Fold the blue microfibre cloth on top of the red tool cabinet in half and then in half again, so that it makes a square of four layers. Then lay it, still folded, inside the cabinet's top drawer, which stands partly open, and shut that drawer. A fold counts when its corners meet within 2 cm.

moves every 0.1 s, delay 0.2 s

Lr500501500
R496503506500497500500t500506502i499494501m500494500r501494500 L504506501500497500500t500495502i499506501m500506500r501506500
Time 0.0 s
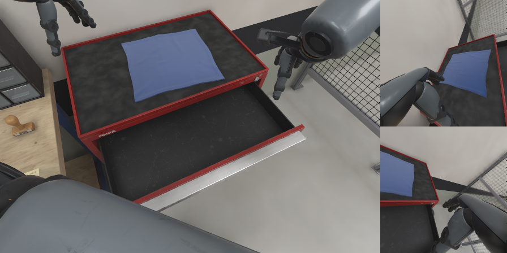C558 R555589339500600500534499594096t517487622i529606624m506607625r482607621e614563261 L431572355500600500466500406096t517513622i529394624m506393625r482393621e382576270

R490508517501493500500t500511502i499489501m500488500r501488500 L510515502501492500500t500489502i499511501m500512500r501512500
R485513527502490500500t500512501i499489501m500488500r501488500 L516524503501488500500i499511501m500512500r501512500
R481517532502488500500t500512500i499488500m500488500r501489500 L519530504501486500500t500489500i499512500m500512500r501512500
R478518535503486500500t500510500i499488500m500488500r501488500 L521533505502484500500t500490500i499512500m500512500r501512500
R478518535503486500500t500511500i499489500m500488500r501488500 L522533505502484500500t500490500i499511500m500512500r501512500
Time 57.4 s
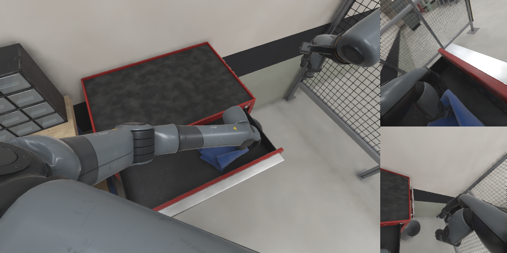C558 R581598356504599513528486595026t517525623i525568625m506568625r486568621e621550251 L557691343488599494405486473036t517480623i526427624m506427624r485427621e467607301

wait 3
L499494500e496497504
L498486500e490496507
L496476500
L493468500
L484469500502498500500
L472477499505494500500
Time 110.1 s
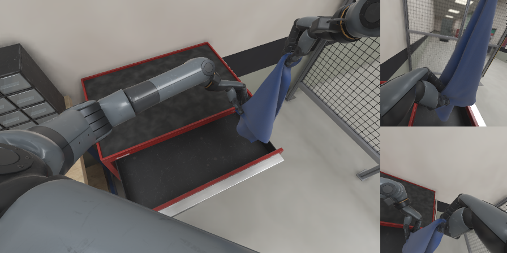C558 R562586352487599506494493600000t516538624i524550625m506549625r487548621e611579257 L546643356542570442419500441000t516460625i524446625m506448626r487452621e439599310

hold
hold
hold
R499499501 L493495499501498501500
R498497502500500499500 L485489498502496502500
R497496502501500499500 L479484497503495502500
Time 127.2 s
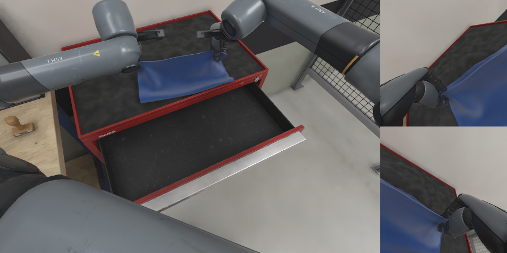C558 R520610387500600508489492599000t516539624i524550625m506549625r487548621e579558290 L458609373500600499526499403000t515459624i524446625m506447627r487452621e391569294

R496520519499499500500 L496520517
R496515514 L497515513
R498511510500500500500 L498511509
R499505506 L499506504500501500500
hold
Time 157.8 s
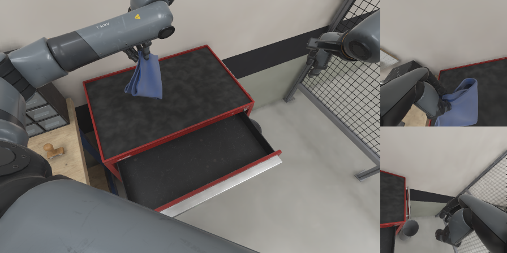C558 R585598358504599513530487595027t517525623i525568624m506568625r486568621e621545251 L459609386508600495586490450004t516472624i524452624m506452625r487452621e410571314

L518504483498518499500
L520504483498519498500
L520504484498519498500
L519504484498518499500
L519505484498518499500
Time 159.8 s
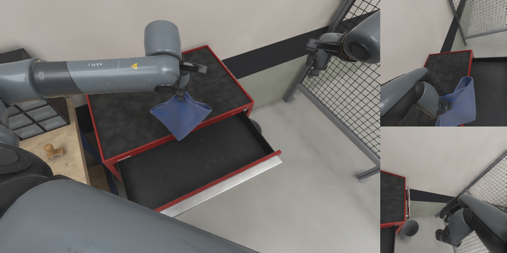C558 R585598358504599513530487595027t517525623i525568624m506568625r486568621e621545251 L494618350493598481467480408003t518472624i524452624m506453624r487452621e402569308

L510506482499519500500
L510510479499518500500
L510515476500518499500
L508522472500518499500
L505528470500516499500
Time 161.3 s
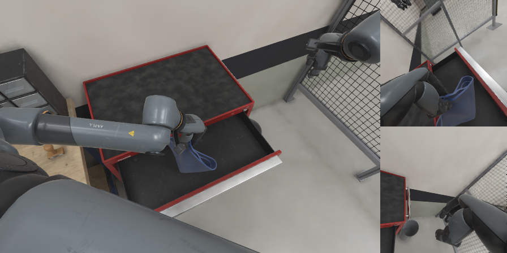C558 R585598358504599513530487595027t517525623i525568624m506568625r486568621e621545251 L500647324489599493418486445002t519471623i524451624m506454624r487452621e398581297

hold
hold
hold
hold
hold
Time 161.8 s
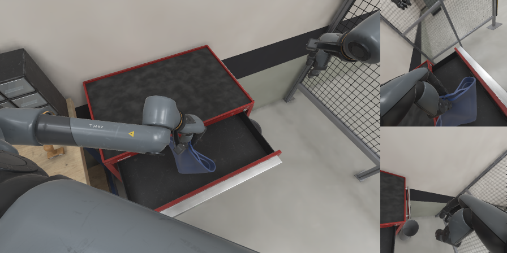C558 R585598358504599513530487595027t517525623i525568624m506568625r486568621e621545251 L500647324489599493418486444002t519471623i524451624m506454624r487452621e398581297

hold
hold
hold
L500502500
L502511499
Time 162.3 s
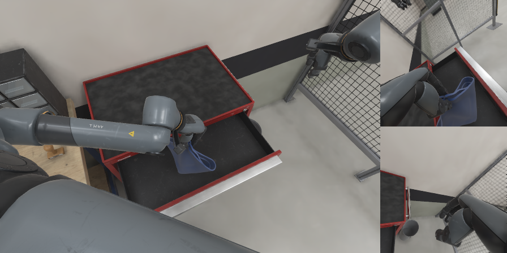C558 R585598358504599513530487595027t517525623i525568624m506568625r486568621e621545251 L500647324489599493418486444002t519471623i524451624m506454624r487452621e398581297

L505521499500501499500
L510526503
L514528507501500499500
R500500500 L517527511501500498500
L518526514
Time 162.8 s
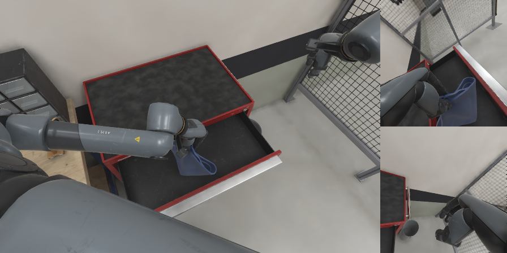C558 R585598358504599513530486595027t517525623i525568624m506568625r486568621e621545251 L502655325489599493417487445002t519471623i524451624m506454624r487452621e401586297

L518524517
L518523518
L519523517e524512508
L520523516501500500500e525511508
L520523517
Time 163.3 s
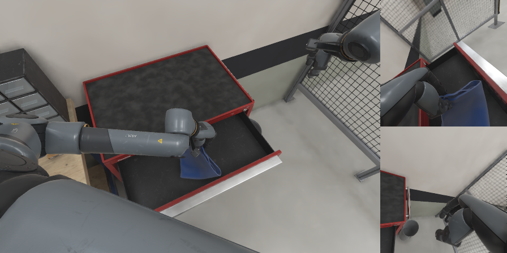C558 R585598358504599513530486595027t517525623i525568624m506568625r486568621e621545251 L512669333491599493417488445002t519471623i524451624m506454624r487452621e412596299

L520523516
L520522516
L521522516500500500500
L520522514
L520520514500500501500
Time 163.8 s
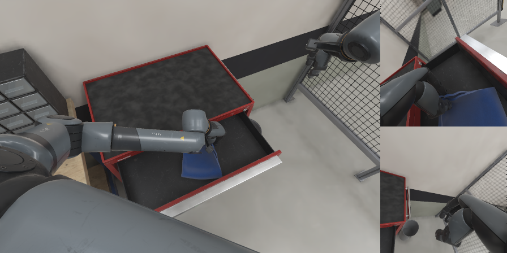C558 R585598358504599513530486594027t517525623i525568624m506568625r486568621e621545251 L523682342490599494417488445002t519471623i524451624m506454624r487452621e427603303

L517517512
L515514511500500501500
L512512509
L510509507
L506505503500500500500
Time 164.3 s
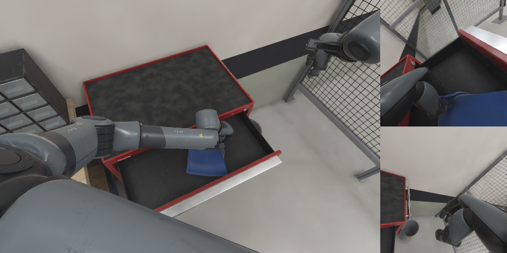C558 R585598358504599513530487595027t517525623i525568624m506568625r486568621e621545251 L533693349489599492418486445002t519471623i524451624m506454624r487452621e444605305

hold
hold
hold
R498510490499498500500t500493500i501506500m500506500r499506500 Lt500480494i499509496m500502498r500497500
R497522480498496500500t500488500i501512500m500512500r499511500 L501500501t499494498i501493501m500487501r499488501
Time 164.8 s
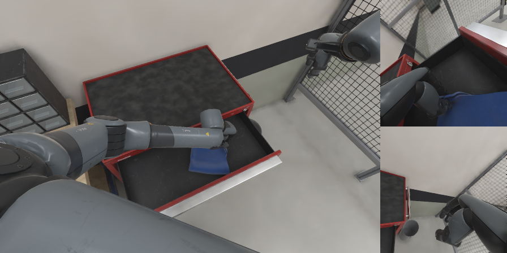C558 R585598358504599513530487595027t517525623i525568624m506568625r486568621e621545251 L536695351488599492418486445002t519471623i524451624m506454624r487452621e449606305

R497530472498495500500t500488500i501512500m500512500r499512500 Lt498511500i502475502m500473502r497471502
R497534467497494500500 L503498501t498518500i503473500m500472501r497471500
R496537465497493500500 L503498501t499521500i502477498m500480499
R495538465497492500500 L503498502t500511500i501487498m500488499r499491498
R494537466496493500500 L504499503t500503500
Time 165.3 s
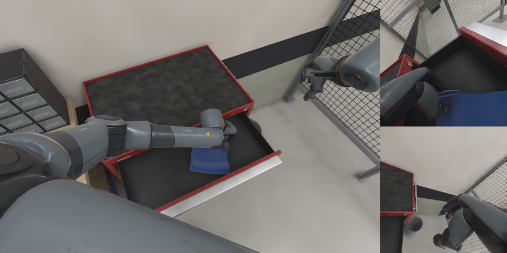C558 R584610347504599510523490597051t517514623i527580624m506581625r484580621e624547244 L536695351488599492418486445030t517478623i525431626m506431626r485428623e450606305

R494537466496493500500 L505499503i500498500
R495538465496493500500 L506499503
R496537465497493500500 L506499503
R496537466497493500500 L507498503
R495538466496492500500 L507497504
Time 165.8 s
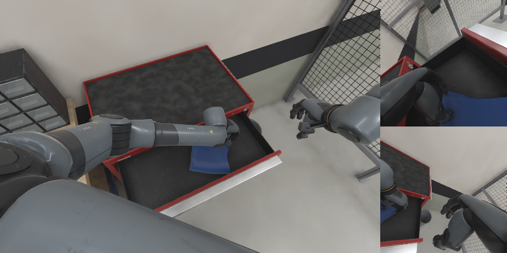C558 R581631328503600504509496600052t516513623i527581624m506581625r484581621e626551234 L539695353488599492418486445053t517488623i527419624m506419625r484419621e453605306

R495538466496492500500 L507496503
R494539467497493500500 L506494503
R493540470497493500500 L504490503
R492542473496493500500 L503486502
R492544475496493500500 L501479500
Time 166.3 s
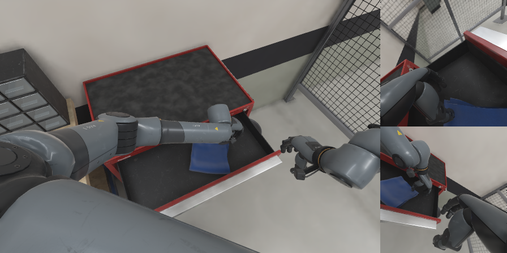C558 R579652309503600498495502600052t516513623i527581624m506581625r484581621e627556227 L543693355488599492418486445053t517488623i527419624m506419625r484419621e456604307

R492545477497493500500 L499473497e484492509
R494544484498495500500 L495470495501500499500
R496542491 L492470493
R498537496500499500500 L489472492501500498500
R499533499 L488474492502500497500
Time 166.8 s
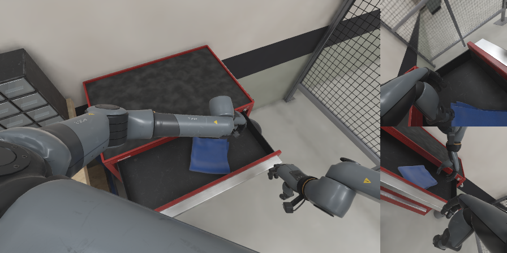C558 R575676296504600493482508598052t516513623i527581624m506581625r484581621e625568228 L543680354489599493418487445053t517488623i527419624m506419625r484419621e449601310

R500526500 L488480492502500497500
R500520500 L491484495501500498500
R500511500 L495491497
hold
L500500500500500500500
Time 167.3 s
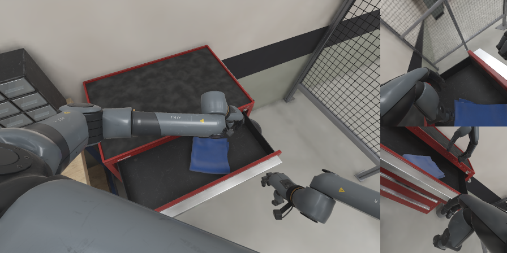C558 R575693296504600492481508598052t516513623i527581624m506581625r484581621e621579231 L537668350494600497417493444053t517488623i527419624m506419625r484419621e436599310

hold
L500500500
L500501500500501500500t500497500i500503500m500503500r500503500
L503505499501506503500t500491500i499509500m500508500r501508500
L506510499502512507500t500498500i500501500m500501500r501506500
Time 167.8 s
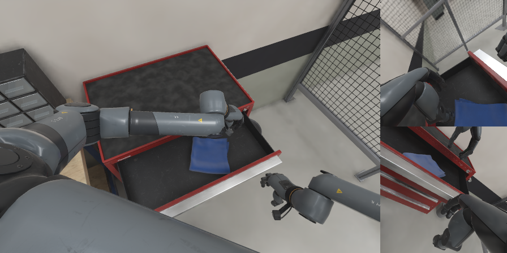C558 R575693296504600493481508598052t516513623i527581624m506581625r484581621e621580230 L537667350494600497417493445052t517488623i527419624m506419625r484419621e436599310

L507512498502514509500t500491500i500504500m500502500r500505500
L508512498502514509500t500498500i500503500m500504500r500503500
L507512498502515509500t500497500r500504500
L506511498502515509500t500497500i500504500m500505500
L506511498503514509500t500496500i500502500m500501500r500502500
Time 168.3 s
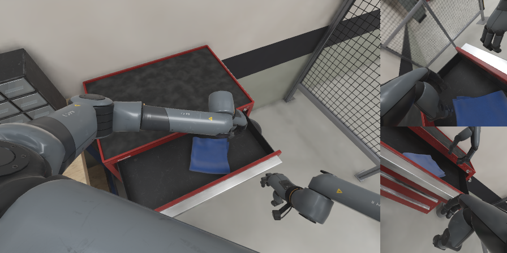C558 R575693296504600493481508598052t516513623i527581624m506581625r484581621e621580230 L539673349480598503408482464037t517479623i526426624m506425625r485427621e443597313

L506512498503514509500t501488498i500506499m500503499
L506512497502514509500t500499500i500500501m500501500
L507511497502514508500t500494499i500504500m500504500
L507511498502514508500t499505501i500499501m500500501
L505512498502514509500
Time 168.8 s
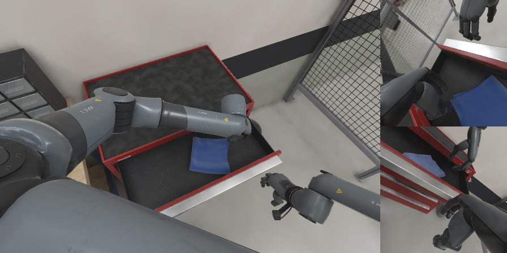C558 R575693296504600493481508598052t516513623i527581624m506581625r484581621e621580230 L542679349466593514406467489027t517473623i526430625m506430624r485430621e455594316

L505515498502512508500m500499500
L504519498502510505500
L503523498501506503500e519504491
L501525499e517506489
L500522500e513508488
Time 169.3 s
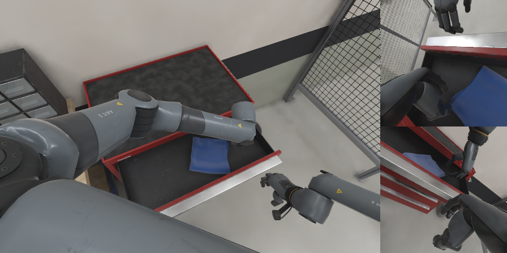C558 R575693296504600493481508598052t516513623i527581624m506581625r484581621e621580230 L545688348458587526411455508030t517476624i526430625m506430625r485430621e468594314

L499518500e510507489
L500509500e505503494
Le501501498
L500500500
hold
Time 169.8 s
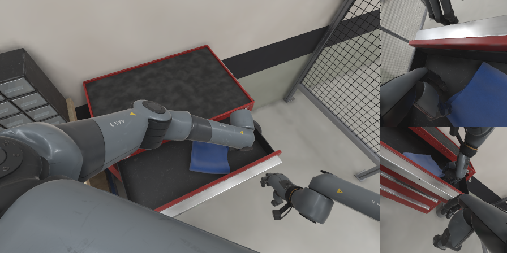C558 R575693296504600493481508598052t516513623i527581624m506581625r484581621e621580230 L545697348458587526411455508030t517476624i526430625m506430625r485430621e475597308

L499501500t500497500i500505500m500503500r500503500
L497504500t500494500i499507500m500505500r500505500
L495506501i499507499m500505500
L496505500t500495500i499507499m500505500r500505500
L496503500t500496500i499506500m500505500r500505500
L496502501t500496500m500505500r500505500
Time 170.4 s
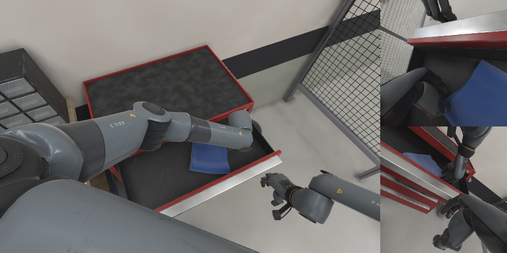C558 R575693296504600493481508598052t516513623i527581624m506581625r484581621e621580230 L544698348458587526411455508019t517471624i525437625m506435625r486434621e475597308

L497501501t500496500i500505500m500505500r500505500
L497500501t500496500i499506500m500505500r500505500
L497500501t500496500i499506500m500505500r500505500
L497500501t500495500i499506500m500506500r500505500
L499499500t500495500i499507499m500506500r500505500
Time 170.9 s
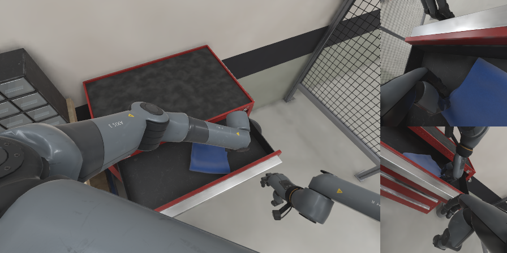C558 R575693296504600493481508598052t516513623i527581624m506581625r484581621e621580230 L542699349458587526411455508006t517466624i524445625m506442625r486442621e474598308

Lt500494500m500506500r500505500
Lt500493499m500506499r500505500
Lt501493498m500502499r500506500
Lt502487496i499506498m500504498
Lt502483494i499507497m500505497
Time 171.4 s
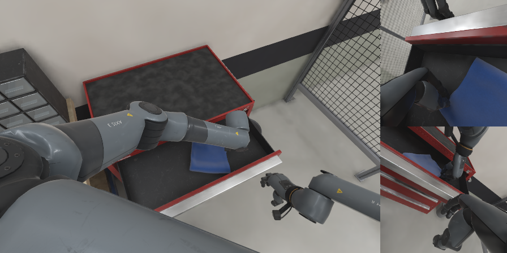C558 R575693296504600493481508598052t516513623i527581624m506581625r484581621e621580230 L542699349458587526411455508000t516464625i524451624m506449625r487449621e473598308

Lt502483494i499507497m500506497
L499497500
L499493500
L499491500
L498491500
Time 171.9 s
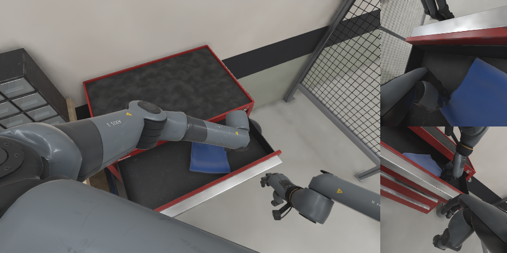C558 R575693296504600493481508598052t516513623i527581624m506581625r484581621e621580230 L541698349458587526411455508000t515460624i524453624m506449625r487453621e472598309

hold
hold
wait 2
Lt503486495i499506497m500505497r500498500
Lt502496498i500496501m500497499r499492501
Lt502510500i501485502m500489499r499484501
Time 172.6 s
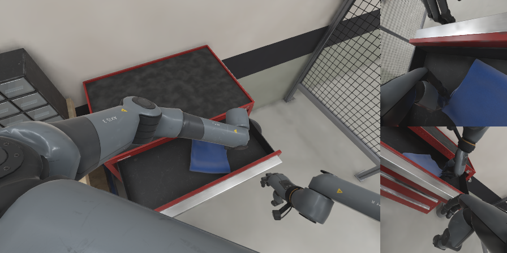C558 R575693296504600493481508598052t516513623i527581624m506581625r484581621e621580230 L541695349458587526411455508000t515460624i524452624m506449625r487453621e470597311

Lt501517500i502480500m500484499r498483500
Li502483500m500484500
Lm500491500r499491499
hold
L500499500t500501500
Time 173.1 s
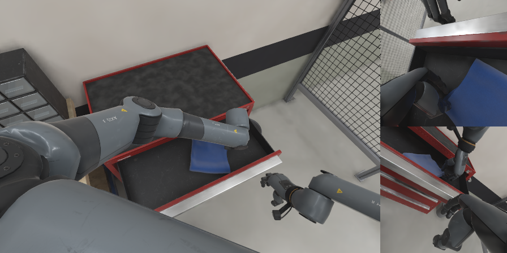C558 R575693296504600493481508598052t516513623i527581624m506581625r484581621e621580230 L541695349458587526411455508023t517473624i525434625m506433624r486435621e470597311

hold
hold
L501500500
L502499500
L504497499
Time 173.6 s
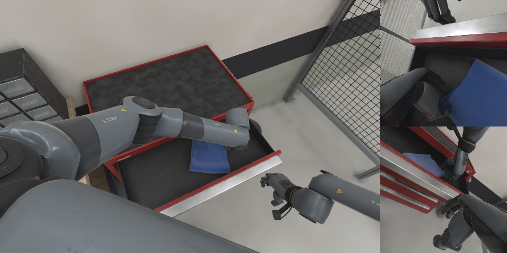C558 R575693296504600493481508598052t516513623i527581624m506581625r484581621e621580230 L541695349458587526411455508030t517477623i526431625m506430624r485430621e470596311

L505496499
L506494499
L507490499
L508487498
L507486499
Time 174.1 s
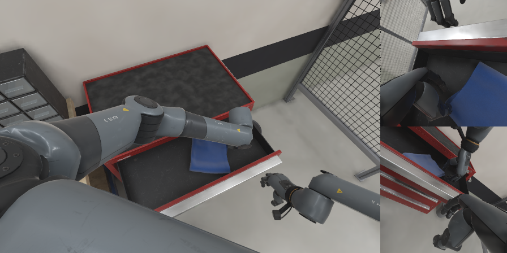C558 R575693296504600493481508598052t516513623i527581624m506581625r484581621e621580230 L544693348458587526411455508030t517477623i526431625m506430624r485430621e471596311

L504488499
L501494500
hold
hold
L496502500497501493500t500498500i500503500m500501500r500501500
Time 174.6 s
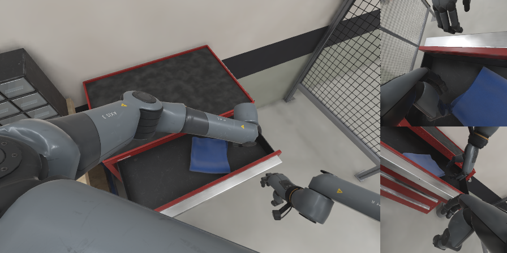C558 R575693296504600493481508598052t516513623i527581624m506581625r484581621e621580230 L546687348458587526411455508030t517477623i526431625m506430624r485430621e471594313

L492504501494503487500i500502500m500501500r500504500
L489505503493504485500t501494499i500504499e471501506
L490505503493504484500t500497500i500502500m500504500
L491506502493503485500t500496499i500504499m500501500
L492508501494503487500t500501500i500501500m500501500
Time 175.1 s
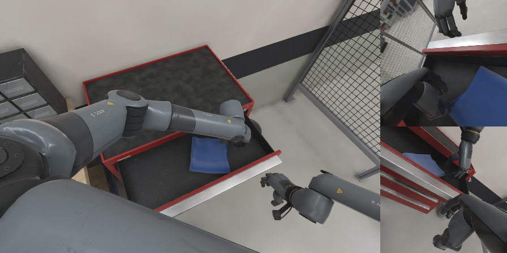C558 R575693296504600493481508598052t516513623i527581624m506581625r484581621e621580230 L544689348476595520405472515024t517473623i525434625m506431624r486434621e462595314

L496511501497502493500t500499500i500502500m500501500
R500500500 L498514501t500494499i500503499m500502499
L500509500t500501500i500499500m500501500
Lt500501500m500501500
Lt500503501
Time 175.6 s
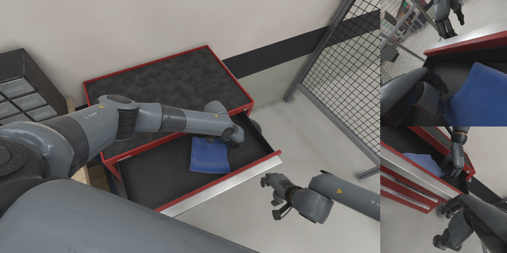C558 R574693296504600493481508598052t516513623i527581624m506581625r484581621e621580230 L542695349491599514403488520017t517469623i525437624m506434624r486434621e457597313

hold
L500501500
L500504500
L500508500
L500510500
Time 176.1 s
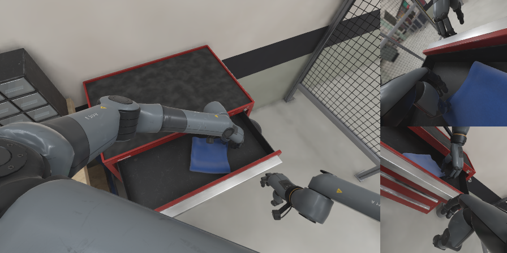C558 R575693296504600493481508598052t516513623i527581624m506581625r484581621e621580230 L542696349491599515403488520021t517472623i525435624m506435624r486434621e458597313

L500510500
L499509500
L499507500
L499504500
L499502500
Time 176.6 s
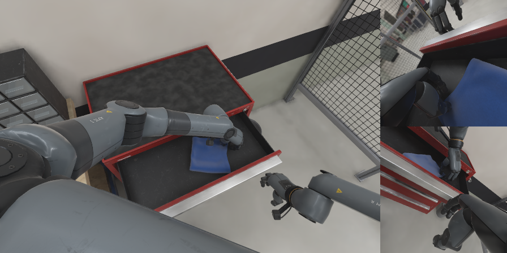C558 R574693296504600493481508598052t516513623i527581624m506581625r484581621e621580231 L542700349491598515403488520021t517472623i525435624m506435624r486434621e461599311

hold
hold
hold
L498502499t500498500i500502500m500502500r500502500
L497502500t500495500i500504500m500504500r500504500
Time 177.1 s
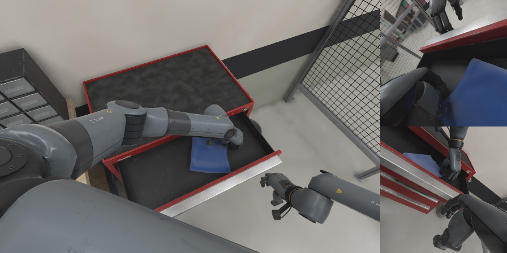C558 R574693296504600493481508598052t516513623i527581624m506581625r484581621e621580231 L542700349490598515403488520021t517472623i525435624m506435624r486434621e461599311

L496502501m500504500r500504500
L495502501t500496500i500504500m500504500r500504500
L495502500t500496500i500504500m500504500r500504500
L496502500t500497500i500504500m500504500r500504500
L496502500t500497500i500505500m500504500r500505500
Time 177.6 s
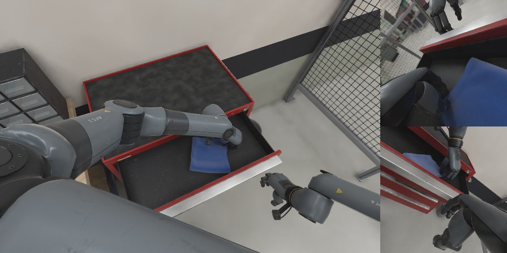C558 R574693296504600493481508598052t516513623i527581624m506581625r484581621e621580231 L541699349491598515403488520011t516467623i525439624m506439624r486439621e460599311

Lt501497500i500505500m500505500r500505500
L498502500t501497500i499506500m500505500r500505500
Lt501497500i499506499m500505500r500505500
Lt501496500i499507499m500505500r500505500
Li499507498m500505500r500505500
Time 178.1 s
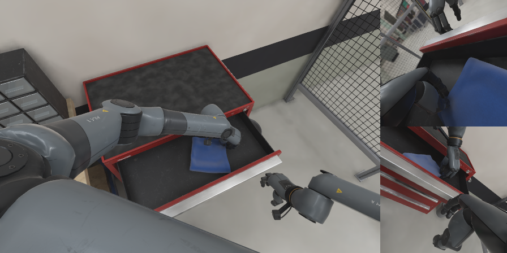C558 R574693296504600493481508598052t516513623i527581624m506581625r484581621e621580231 L540699349491598515403488520002t516464623i524444626m506446625r487446621e458599312

L499502500t501499500i500505499m500501500r500504500
Lt501493498i500506498m500502499
Lt502487496i499508497m500504498
Lt502484495i499510496
hold
L500500500
L500498500m500505497
